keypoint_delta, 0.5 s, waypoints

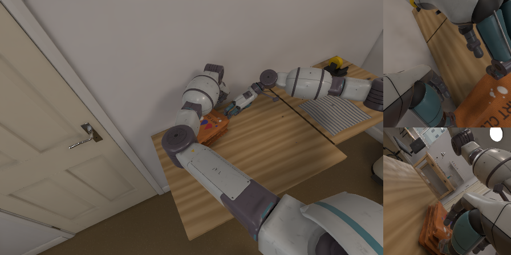R 94 807 730, -48 87 8, -76 -37 -54, 35, tips 21 31 153, 30 86 155, 6 86 154. L 6 809 849, -49 87 10, -78 -38 -50, 35, tips 21 -30 153, 29 -86 154, 6 -86 154. Base. Camera 1734, -13 77 63, 99 16 0

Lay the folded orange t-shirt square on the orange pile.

R510475495500500500500500500t500499500i500500500m500500500 L514474494505504504499500500t500500500i500500500m500499500 B500501500
